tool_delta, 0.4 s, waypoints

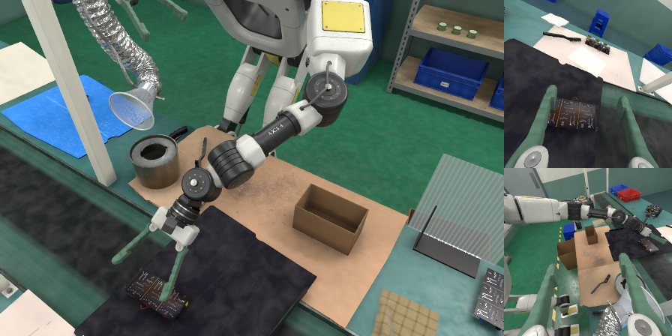R -235 484 1003, 69 50 -53, -62 2 -78, 124. L -250 799 428, -55 59 -59, -82 -24 53, 124. Camera 1658, 0 72 69, 100 0 0

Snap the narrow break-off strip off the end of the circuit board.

L501493519500501500500
